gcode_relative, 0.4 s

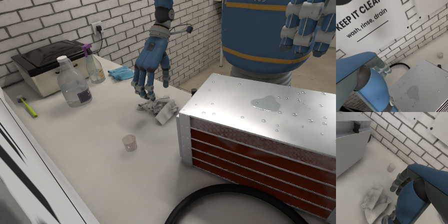R 635 -186 106, 0 0 -100, 98 17 0, 88, tips 26 18 198, 37 132 200, 7 132 200, -22 133 194. L 598 324 425, 0 0 -100, -100 0 0, 154, tips 26 17 196, 37 -167 198, 7 -168 200, -22 -169 194. Camera 1143 449 595, -52 -60 -61, -70 71 -11

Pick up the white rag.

T1 G91 G1 X0.7 Y0.0 Z-38.5 A0.0 B0.0 C0.0 S88.3
T2 G91 G1 X-0.4 Y0.2 Z0.2
